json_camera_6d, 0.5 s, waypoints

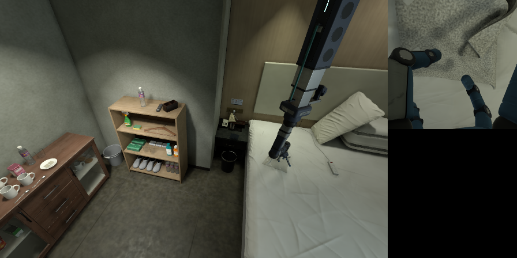R 993 350 1991, 10 75 66, 87 -39 31, 50, tips 0 -33 146, 114 0 129, 0 33 147, -113 0 131. Base. Camera 1529, 0 -80 -60
{"arm": {"position": [0.993, 0.350, 1.991], "rotation": [-0.484, -0.542, 0.687, 0.869, -0.386, 0.309], "gripper": 0.050, "thumb": [0.000, -0.033, 0.146], "index": [0.114, 0.000, 0.129], "middle": [0.000, 0.033, 0.147], "ring": [-0.113, 0.000, 0.131]}, "base": [0.000, 0.000, 0.000]}

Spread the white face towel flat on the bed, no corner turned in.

{"arm": {"position": [0.970, 0.337, 2.018], "rotation": [-0.835, -0.288, 0.469, 0.485, -0.788, 0.379], "gripper": 0.050, "thumb": [0.000, -0.033, 0.146], "index": [0.114, 0.000, 0.129], "middle": [0.000, 0.033, 0.147], "ring": [-0.115, 0.000, 0.129]}, "base": [0.000, 0.000, 0.000]}
